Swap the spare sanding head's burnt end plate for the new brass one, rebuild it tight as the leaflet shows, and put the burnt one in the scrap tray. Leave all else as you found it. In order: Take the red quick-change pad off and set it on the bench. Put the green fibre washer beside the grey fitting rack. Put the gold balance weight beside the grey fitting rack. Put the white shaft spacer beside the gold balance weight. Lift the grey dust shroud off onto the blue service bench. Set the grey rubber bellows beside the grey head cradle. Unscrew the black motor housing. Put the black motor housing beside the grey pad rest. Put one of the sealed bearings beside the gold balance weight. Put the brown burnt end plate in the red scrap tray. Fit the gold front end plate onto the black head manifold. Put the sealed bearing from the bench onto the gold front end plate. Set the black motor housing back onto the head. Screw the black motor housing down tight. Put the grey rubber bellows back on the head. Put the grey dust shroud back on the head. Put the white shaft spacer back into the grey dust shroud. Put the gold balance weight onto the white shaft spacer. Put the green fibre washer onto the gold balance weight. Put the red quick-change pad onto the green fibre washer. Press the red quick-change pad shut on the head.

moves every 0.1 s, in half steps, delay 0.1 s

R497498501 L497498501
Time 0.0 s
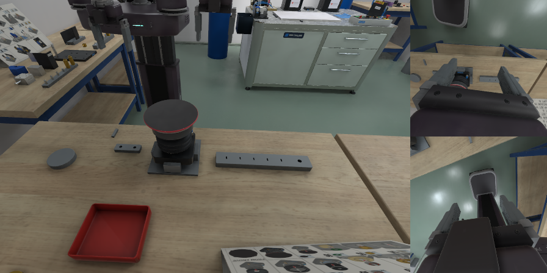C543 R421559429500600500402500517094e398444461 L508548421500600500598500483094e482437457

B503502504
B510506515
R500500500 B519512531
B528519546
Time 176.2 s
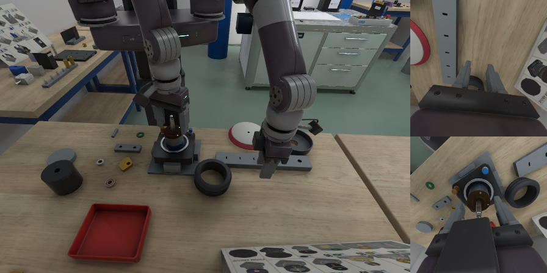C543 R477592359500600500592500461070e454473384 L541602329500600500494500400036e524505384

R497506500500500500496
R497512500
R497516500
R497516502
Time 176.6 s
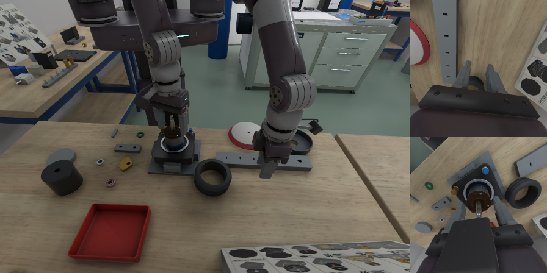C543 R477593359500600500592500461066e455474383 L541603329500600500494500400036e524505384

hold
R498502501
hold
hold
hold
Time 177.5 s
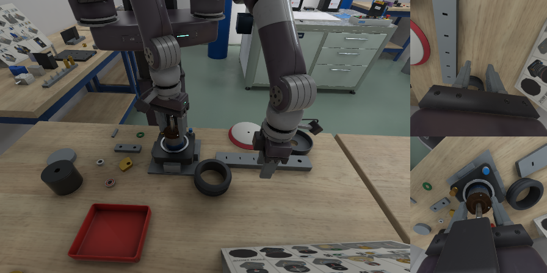C543 R477595359500600500592500461057e455476383 L541603329500600500494500400036e524505384

R500498503500500500490
R498498501500500500490
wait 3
R500496503
R500494503
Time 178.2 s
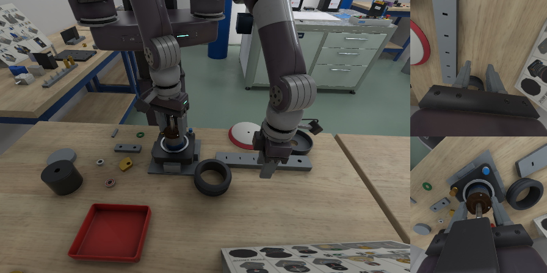C543 R477595359500600500592500461058e455476383 L541602329500600500494500400036e524505384

R498492501
R498490501
R500490500
R498492501
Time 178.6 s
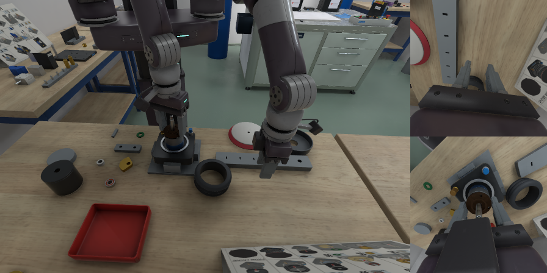C543 R477594359500600500592500461058e455475383 L541602329500600500494500400036e524505384

R498492501
R498492501
hold
hold
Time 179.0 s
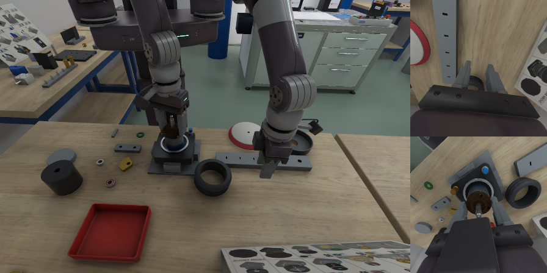C543 R477593358500600500592500461058e455474383 L541603329500600500494500400036e524505384

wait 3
R500494503
R500490503
R498486501
R498486501
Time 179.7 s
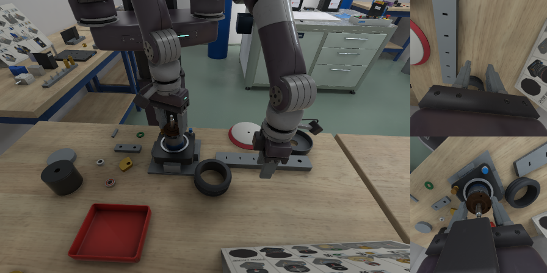C543 R477592359500600500592500461058e455473384 L541603329500600500494500400036e524505384

R498488501
R498488501
R498486501
R498486501
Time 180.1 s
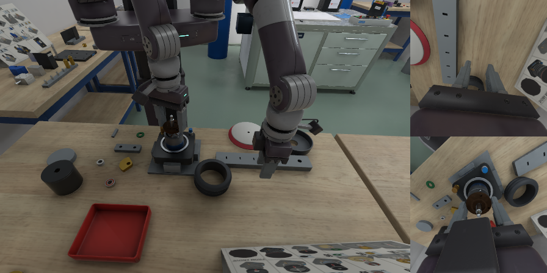C543 R477590358500600500592500461058e454472384 L541603329500600500494500400036e524505384

R498486501
R498484501
R498484501
R496486501
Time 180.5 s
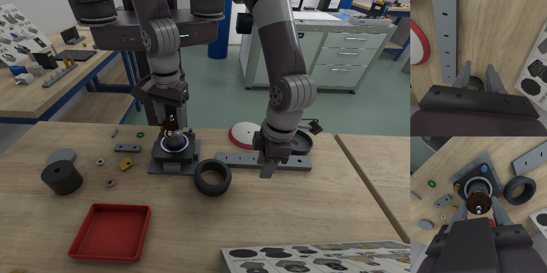C543 R477587358500600500592500461058e453470385 L541603329500600500494500400036e524505384

R496486501
R498486501
R498486501
R498486501
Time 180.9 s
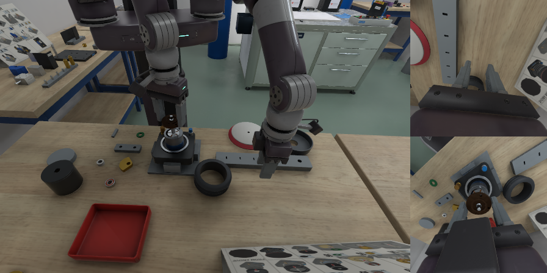C543 R477585358500600500592500461058e452468386 L541603329500600500494500400036e524505384

R497486502
R498486504
R498486504
R498486504
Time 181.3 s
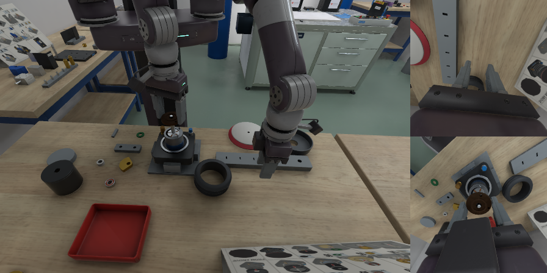C543 R477582359500600500592500461058e451466387 L541603329500600500494500400036e524505384

R500486503
R500486503
R498486501
R498486501
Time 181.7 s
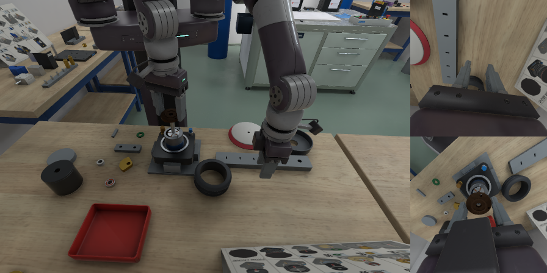C543 R477580359500600500592500461058e451464388 L541603329500600500494500400036e524505384

R498484501
R498484501
R500484503
R498486504
